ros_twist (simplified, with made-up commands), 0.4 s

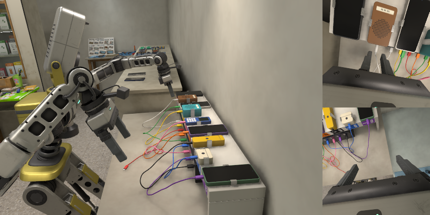R 325 -418 285, 42 -1 -91, -5 -100 -1, 110. L 552 273 187, 27 -2 -96, -5 -100 0, 26. Base. Camera 393 -988 610, 7 93 -37, 99 -10 -6

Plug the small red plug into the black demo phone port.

right_twist: {linear: {x: 0.000, y: 0.000, z: 0.000}, angular: {x: 0.00, y: 0.00, z: 0.00}}
right_gripper: {position: 0.110}
left_twist: {linear: {x: -0.170, y: -0.090, z: 0.031}, angular: {x: 0.00, y: 0.02, z: -0.48}}
left_gripper: {position: 0.026}
cmd_vel: {linear: {x: 0.000, y: 0.000}, angular: {z: 0.000}}
